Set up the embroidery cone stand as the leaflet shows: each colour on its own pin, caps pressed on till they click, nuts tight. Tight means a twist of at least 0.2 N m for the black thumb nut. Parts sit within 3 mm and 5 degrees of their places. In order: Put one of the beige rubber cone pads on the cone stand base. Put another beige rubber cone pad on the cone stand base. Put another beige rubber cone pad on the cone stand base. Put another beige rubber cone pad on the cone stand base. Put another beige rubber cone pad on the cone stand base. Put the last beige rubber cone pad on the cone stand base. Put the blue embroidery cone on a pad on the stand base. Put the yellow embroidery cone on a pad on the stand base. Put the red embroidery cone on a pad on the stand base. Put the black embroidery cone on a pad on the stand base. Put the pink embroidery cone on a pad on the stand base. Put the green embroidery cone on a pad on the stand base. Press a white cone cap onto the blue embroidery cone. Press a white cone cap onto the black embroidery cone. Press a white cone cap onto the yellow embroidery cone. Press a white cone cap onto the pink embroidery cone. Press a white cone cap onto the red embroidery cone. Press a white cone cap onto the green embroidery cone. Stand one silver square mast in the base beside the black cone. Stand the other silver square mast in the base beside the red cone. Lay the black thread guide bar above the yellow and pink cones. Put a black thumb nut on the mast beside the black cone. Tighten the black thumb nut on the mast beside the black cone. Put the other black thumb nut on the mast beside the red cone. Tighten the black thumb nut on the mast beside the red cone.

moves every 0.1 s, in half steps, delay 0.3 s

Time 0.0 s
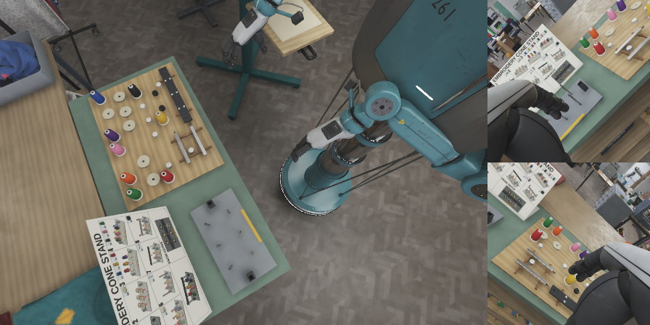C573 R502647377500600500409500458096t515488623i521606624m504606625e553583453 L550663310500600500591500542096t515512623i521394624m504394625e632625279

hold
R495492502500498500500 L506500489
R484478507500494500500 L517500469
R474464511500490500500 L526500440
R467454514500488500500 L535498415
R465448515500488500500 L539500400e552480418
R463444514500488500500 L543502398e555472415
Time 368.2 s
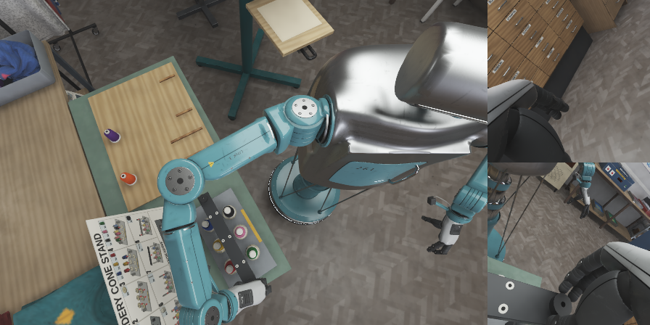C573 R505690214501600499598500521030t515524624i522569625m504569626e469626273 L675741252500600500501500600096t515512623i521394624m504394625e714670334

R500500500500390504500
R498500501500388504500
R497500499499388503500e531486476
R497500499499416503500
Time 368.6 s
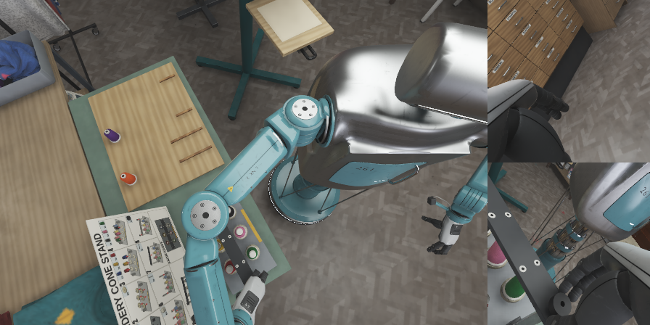C573 R505690214502600500553499585030t515524624i522569625m504569626e482626258 L675741251500600500501500600096t515512623i521394624m504394625e714670334

R499500498499460503500
hold
hold
Rm500499500
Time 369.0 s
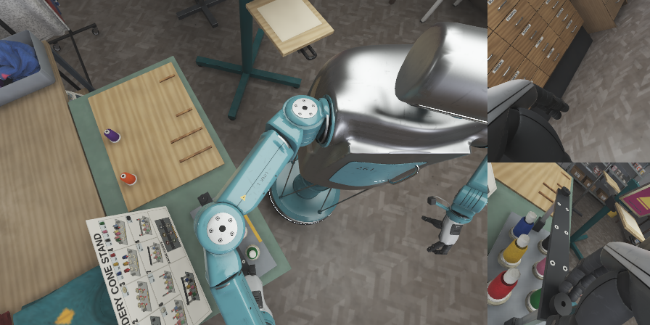C573 R505690214501600500482500598030t515524624i522569625m504569626e488623252 L675741252500600500501500600096t515512623i521394624m504394625e714670334

R500500500500504500500t500506500i500494500m500493500
R500500500500510500500t500512500i500489500m500488500
R500500500500518500500t500503500i499498500m500499500
R500500500500526500500t500507498i499498499m500500499
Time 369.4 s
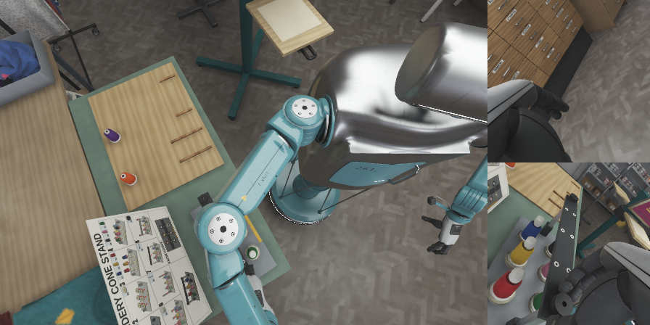C573 R505690214500600500477500597029t515524624i522569625m504569626e489623252 L675741252500600500501500600096t515512623i521394624m504394625e714670334

R500502500500532500500t501513495i499495497m500499497
R498502501500540500500t502515495i500492497m500496497
R499500503500566500500t502515496i500490497m500494498e483504512
R501500502500592500500
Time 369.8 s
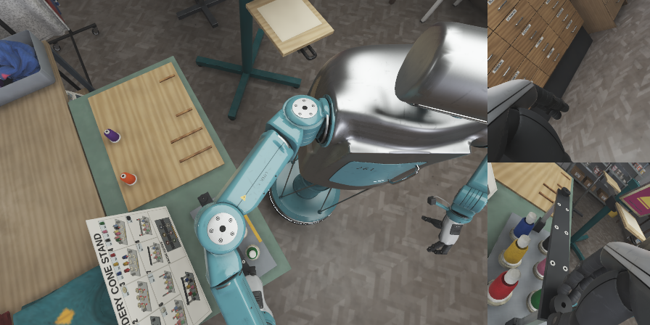C573 R505690214500600500489500599022t515528625i521565626m504565626e488624252 L675741252500600500501500600096t515512623i521394624m504394625e714670334

R501500502500606500500
R500500500499608498500e447502549
R498500501499608498500
R501500502500608500500
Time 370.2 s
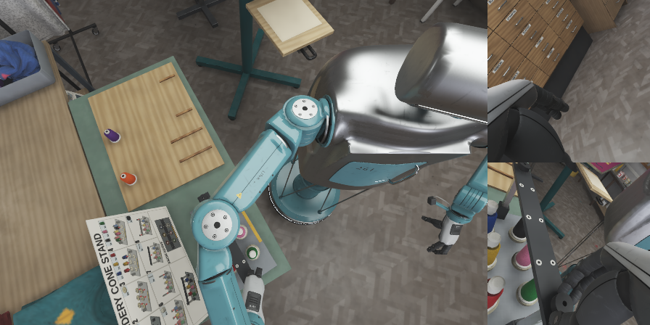C573 R505690214500600500535500594020t514530624i522565625m504564625e485625255 L675741252500600500501500600096t515512623i521394624m504394625e714670334

R501500502502608499500e441498580
R500500500499608498500
R500500500497608499500t503515496
R501500502497606499500
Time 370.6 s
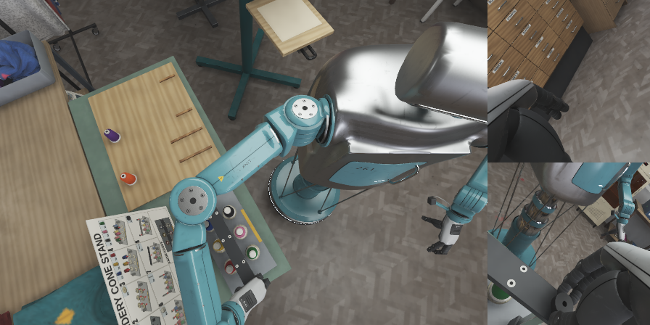C573 R505691214499600500591501541019t514530624i522564625m504564625e473626268 L675741252500600500501500600096t515512623i521394624m504394625e714670334

R501500502500596500500
R501500502500588500500
R501500502498582501500
R503500501497578499500
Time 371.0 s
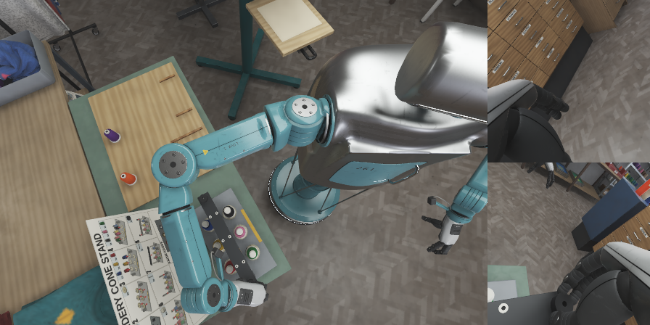C573 R505691214499600500596501473019t514530624i522564625m504564625e463626286 L675741252500600500501500600096t515512623i521394624m504394625e714670334

R502502499497578499500
R502502499500578500500
R502500499500580500500
R500500500500586500500
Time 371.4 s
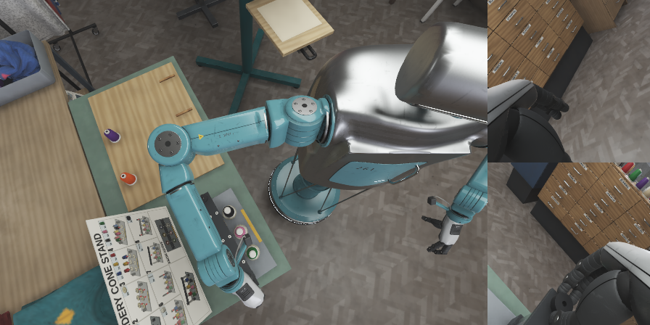C573 R505690215500600501561501421019t515530624i522565625m504564625e460627297 L675741252500600500501500600096t515512623i521394624m504394625e714670334

R500500500500594500500
R501500497500604500500
R501500497500608500500
R500500500500608500500
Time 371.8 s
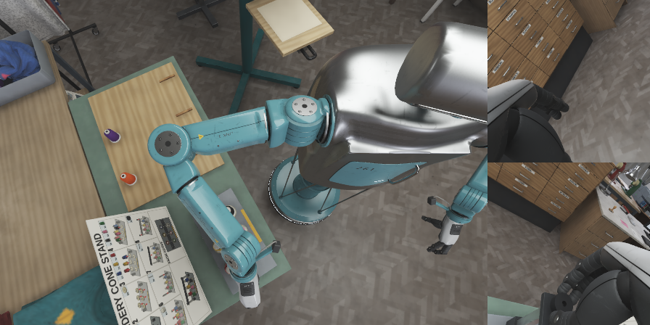C573 R505690215500600501500501400019t515530624i522565625m504564625e460627295 L675741252500600500501500600096t515512623i521394624m504394625e714670334

R500500500501608502500e553484402
R499500498501610502500
R499500498501610502500e561496419
R500500500502608499500t503515495i498490497
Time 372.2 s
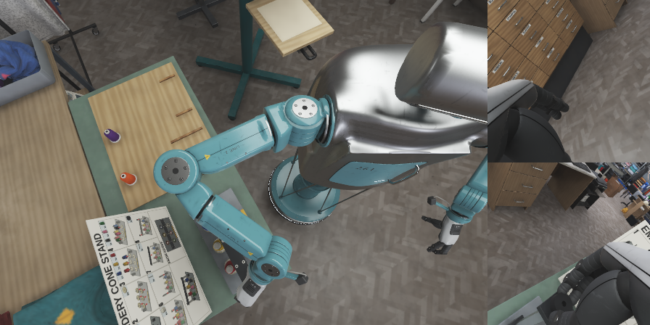C573 R505690214501600500431501428019t515530624i522565625m504564625e466626278 L675741252500600500501500600096t515512623i521394624m504394625e714670334

R500502500502608499500e556480443
R500502500503602501500e553460453
R500498500501566502500
hold
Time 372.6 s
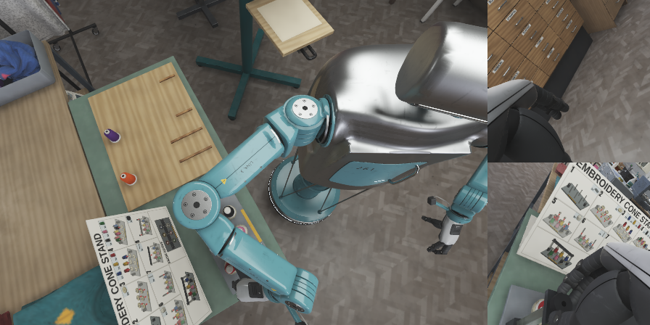C573 R505690214501600499400501498019t515530624i522565625m504563625e478626262 L675741252500600500501500600096t515512623i521394624m504394625e714670334

hold
hold
hold
R500500500500496500500t501511497i500493498m500498499
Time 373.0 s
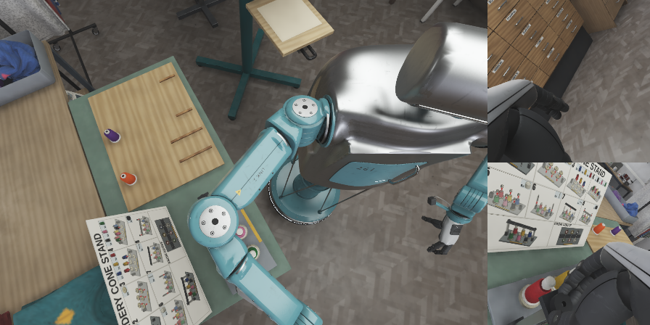C573 R505690214500600500411500546019t516530624i521565625m504563625e485621255 L675741251500600500501500600096t515512623i521394624m504394625e714670334

R500500500500490500500t500503500i500498500m500499500
R500500500500480500500t500499500i500501500m500501500
R500498500500464500500t500499500i500501500m500501500e490486511
R500500500500436500500t500498500i500502500m500502500
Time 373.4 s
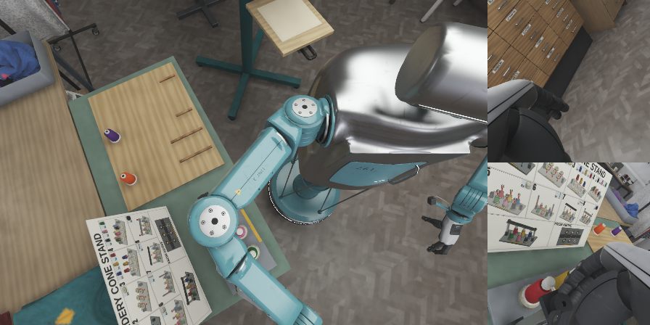C573 R505690214500600500411500545019t516530624i521565625m504563625e485621255 L675741252500600500501500600096t515512623i521394624m504394625e714670334

R501500502500410500500t500498500i500502500m500503500
R501500502500396500500t499497500i500502500
R501500502499394498500i500501500m500503500e443496564
R503502501499394498500
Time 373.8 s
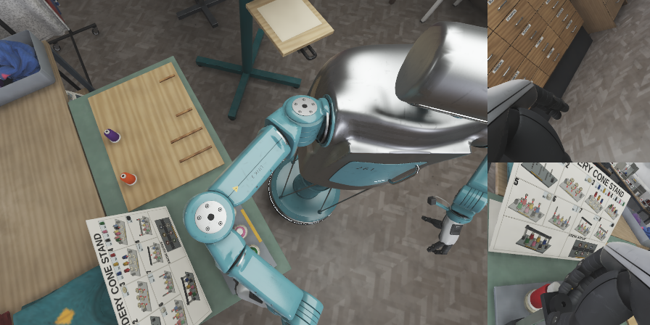C573 R505690214500600500402500518023t516527624i521567625m504565625e483619258 L675741252500600500501500600096t515512623i521394624m504394625e714670334

R503500501500394500500m500502500
R501500502500394500500i500501500
R499500503500394500500
R498500501499398498500
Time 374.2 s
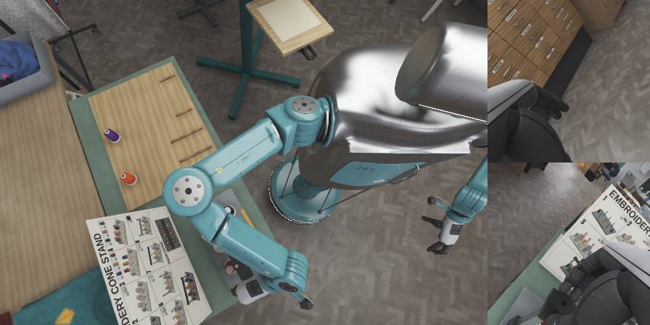C573 R505690214500600500417500445029t516525624i521569625m504568625e472618271 L675741252500600500501500600096t515512623i521394624m504394625e714670334

R497500499499402498500
R497500499499410498500
R497498499499420498500
R497498499499424498500
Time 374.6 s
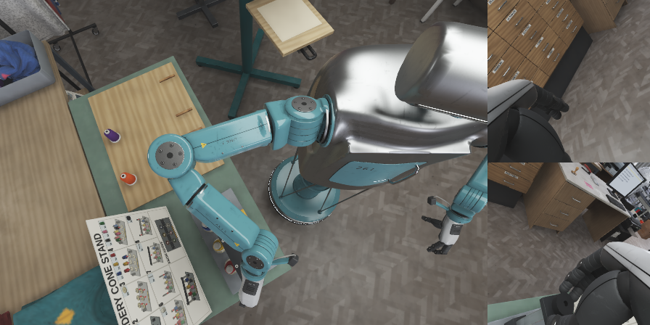C573 R506691215500600501479501402030t516525624i521569625m504569625e462624290 L675741252500600500501500600096t515512623i521394624m504394625e714670334

R497500499500424500500
R497500499500424500500
R497500499500422500500e509502470
R500500500500416500500
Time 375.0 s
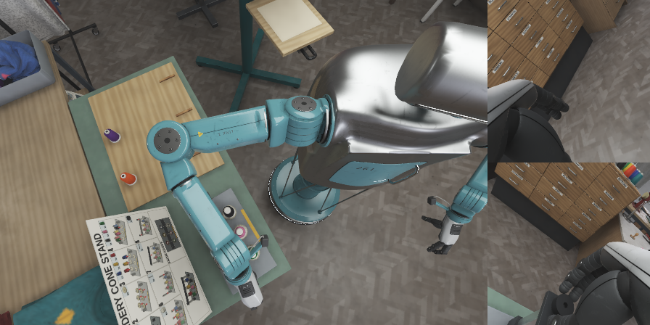C573 R505690215500600500533500405030t516525624i521569625m504569625e460626298 L675741252500600500501500600096t515512623i521394624m504394625e714670334

R502500499500410500500e520508441
R502498499500402500500
R500502500502396499500
R499500498500394500500
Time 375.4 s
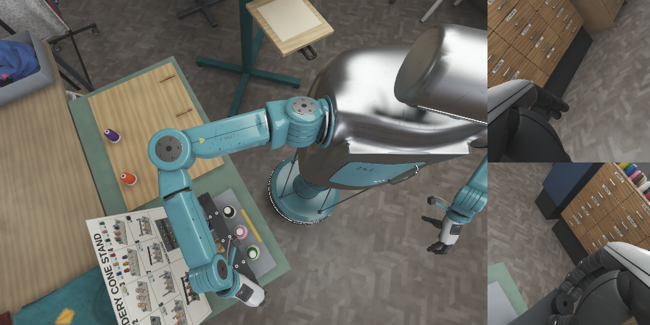C573 R505691215499600500583501444030t516525624i521569625m504569625e461626291 L675741252500600500501500600096t515512623i521394624m504394625e714670334

R499500498500392500500
R500500500500392500500e561498414
R500500500501398502500
R499498498499432503500e541490454
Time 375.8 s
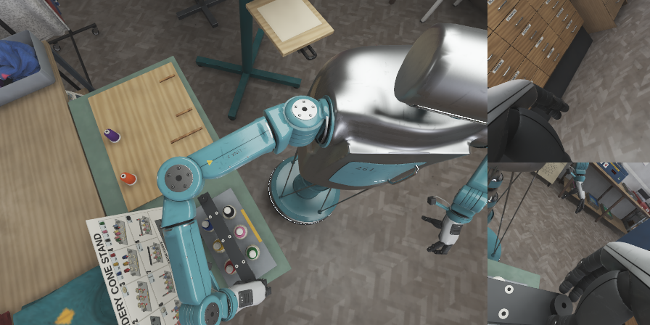C573 R505690215500600500600500504030t516525624i521569625m504569625e468628275 L675741252500600500501500600096t515512623i521394624m504394625e714670334

hold
hold
R498500501501500502500
hold
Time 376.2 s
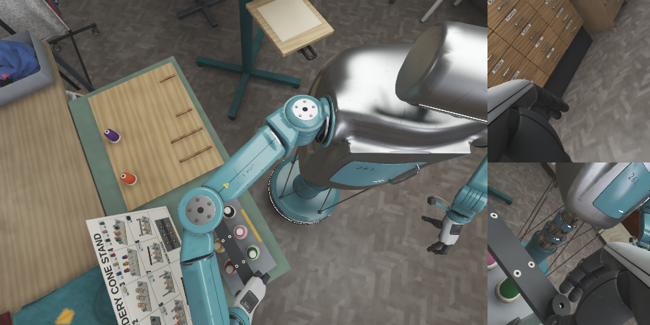C573 R505690214502600500569499573030t516525624i521569625m504569625e479628261 L675741252500600500501500600096t515512623i521394624m504394625e714670334

R500500500501500502500t499502500i500498500m501498500
R498500501501504502500t499505500i500495500m501495500
R498500501500508500500m500495500
R498502501500510500500t500504500i500495500m500495500
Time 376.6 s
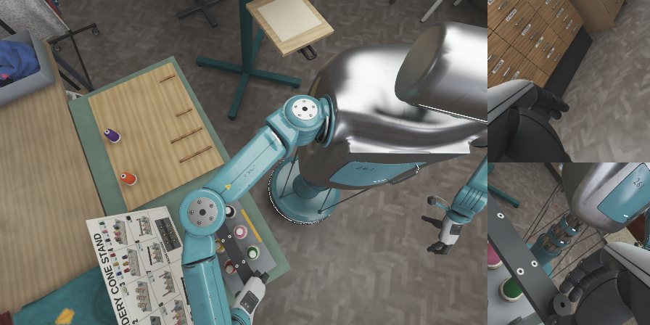C573 R505690214501600500567500574030t516525624i521569625m504569625e479627260 L675741252500600500501500600096t515512623i521394624m504394625e714670334

R500502500500512500500t500499500i500499500m500495500
R500500500500516500500t501505499i500497499m500499499
R498500501500518500500t502517495i500490497m500496498
R500502500500520500500t504529489i499484494m500493496
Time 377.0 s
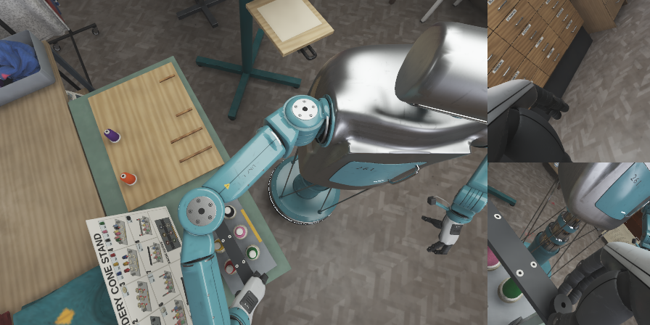C573 R504690214500600500571500571022t514528625i521565626m504565625e479627261 L675741252500600500501500600096t515512623i521394624m504394625e714670334

R501504502500526500500t504531488i499481493m500490496
R501502502500554500500e469492540
R500502500500584500500i499481493m501490496
R500502500500602500500
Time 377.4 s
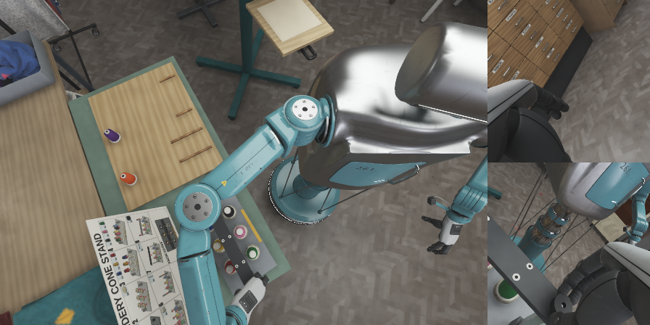C573 R504690214500600500579500561019t514530624i521564625m504564625e477627263 L675741252500600500501500600096t515512623i521394624m504394625e714670334

R499502503500606500500t506529489
R499502503500606500500
R501502502499604498500
R498504501497596499500
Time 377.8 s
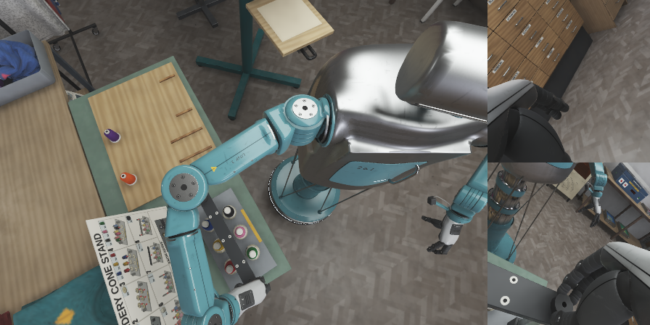C573 R505690214500600500599500512018t513530624i522563625m504564625e469627275 L675741252500600500501500600096t515512623i521394624m504394625e714670334

R498504501498588501500
R501504502500582500500
R501504502500580500500
R499504503500578500500
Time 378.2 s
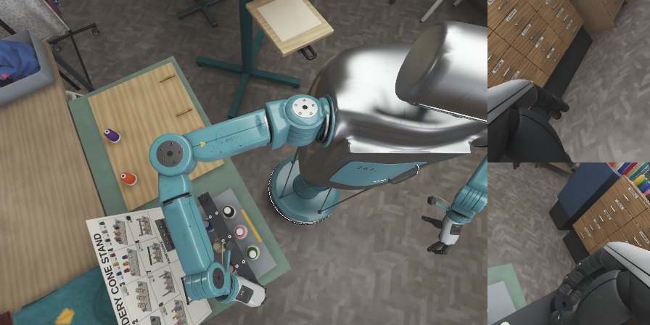C573 R505690215500600500582500442018t514530624i522563625m504564625e461627292 L675741252500600500501500600096t515512623i521394624m504394625e714670334

R500504500500578500500
R500502500500576500500e503492481
R498502501500570500500
R497502499499560503500
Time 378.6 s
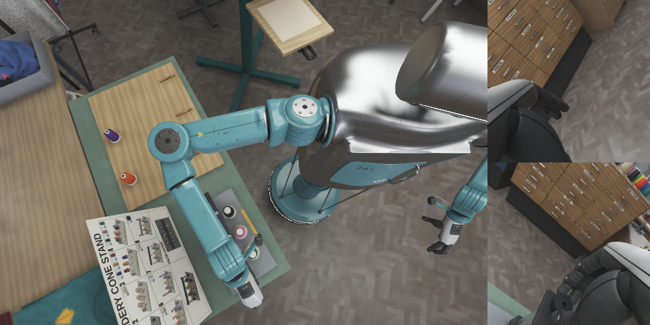C573 R505690215500600500536500407018t514530624i522564625m504564625e460628298 L675741252500600500501500600096t515512623i521394624m504394625e714670334

R498502501499550503500
R498502501500540500500
R500502500500534500500
R500502500501532502500
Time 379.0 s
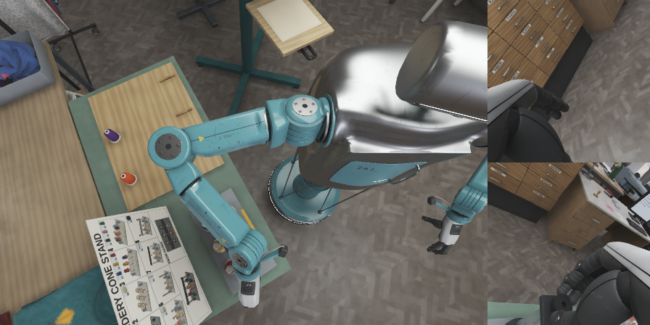C573 R505690214500600500487500401018t514531624i522564625m504564625e461627293 L675741252500600500501500600096t515512623i521394624m504394625e714670334

R498502501503530501500t507529488e511488469
R498502501502528499500
R498502501500528500500
R498502501500530500500
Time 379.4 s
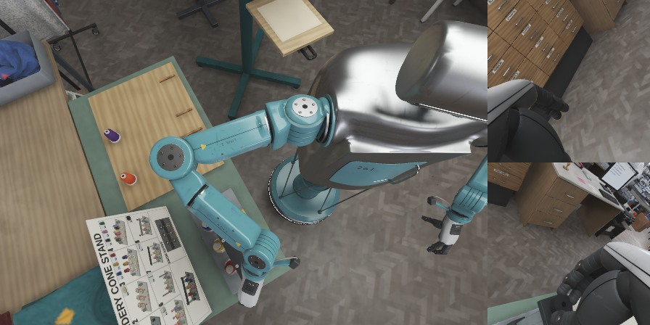C573 R505690214500600499464499407018t513531624i522563625m504564625e463626288 L675741252500600500501500600096t515512623i521394624m504394625e714670334

R498502501501530502500
R498502501503530501500
R499502503502524499500
R499502503500516500500t508529488i498480492
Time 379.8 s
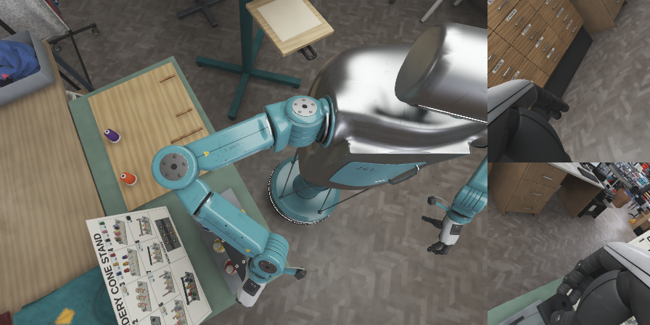C573 R505690214500600499443500418018t513531624i522564625m504564625e465625282 L675741252500600500501500600096t515512623i521394624m504394625e714670334

R499502503500512500500
R498502501500510500500
R498502501500510500500
R498502501501510502500
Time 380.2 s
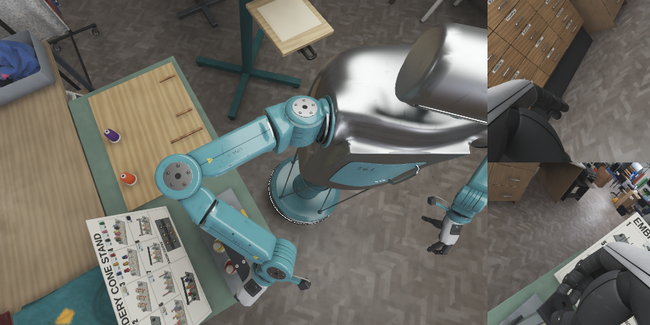C573 R505690214500600500430500428018t513531624i523563625m504564625e467624277 L675741251500600500501500600096t515512623i521394624m504394625e714670334

R498502501503510501500t510529488
R498502501502510499500
R499502503500510500500
R498502501500510500500
